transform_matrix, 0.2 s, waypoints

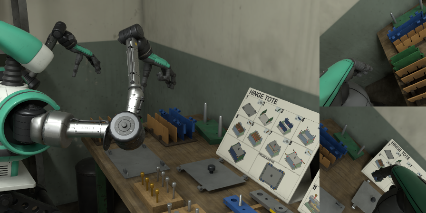R 504 -214 311, 0 0 -100, 100 0 0, 96, tips 15 -12 123, 24 105 124, 6 106 125, -10 40 66, -21 39 60. L 435 275 279, 0 0 -100, -100 0 0, 96, tips 15 12 123, 21 -106 124, 4 -106 125, -13 -107 122, -28 -104 102. Base. Camera -189 -1340 664, 51 81 -31, 85 -53 0
right matrix: 0.000 1.000 -0.001 0.504 1.000 0.000 0.000 -0.214 0.000 -0.001 -1.000 0.311; gripper: 0.096; thumb: 0.015 -0.012 0.123; index: 0.024 0.105 0.124; middle: 0.006 0.106 0.125; ring: -0.010 0.040 0.066; little: -0.021 0.039 0.060
left matrix: 0.000 -1.000 0.000 0.435 -1.000 0.000 -0.001 0.275 0.001 0.000 -1.000 0.279; gripper: 0.096; thumb: 0.015 0.012 0.123; index: 0.021 -0.106 0.124; middle: 0.004 -0.106 0.125; ring: -0.013 -0.107 0.122; little: -0.028 -0.104 0.102
base: 0.000 0.000 0.000

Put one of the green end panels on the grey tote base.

right matrix: 0.000 1.000 0.000 0.505 1.000 0.000 0.000 -0.214 0.000 0.000 -1.000 0.310; middle: 0.005 0.106 0.125
left matrix: 0.000 -1.000 -0.001 0.436 -1.000 0.000 0.000 0.276 0.000 0.001 -1.000 0.278
base: 0.004 -0.014 0.066
